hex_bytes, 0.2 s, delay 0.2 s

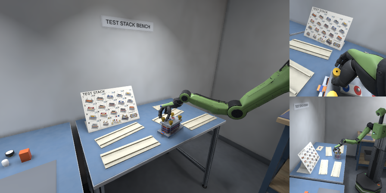R 135 448 834, -27 94 -20, -59 0 81, 37, tips 16 20 124, 24 73 125, 5 72 125, -10 40 61. Base. Camera 559, 0 32 95, 100 -1 0

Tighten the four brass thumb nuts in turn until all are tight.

8078027DC8008008009FB80080080080080080080080080080080880E800800800
